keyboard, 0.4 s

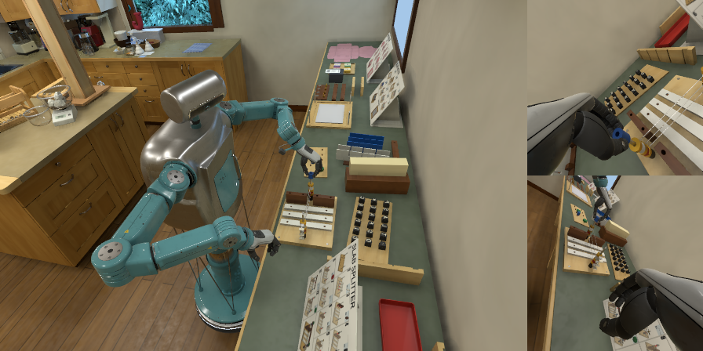R -75 819 599, 0 100 0, 86 0 50, 33, tips 15 23 124, 22 70 125, 4 71 125. L 132 856 1037, 0 100 -4, -94 1 34, 13, tips 15 -30 124, 21 -60 126, 4 -57 125. Base. Camera 1893, -6 63 77, 100 9 0

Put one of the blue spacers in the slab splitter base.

R> x1 L> a1 f21 w1 x13
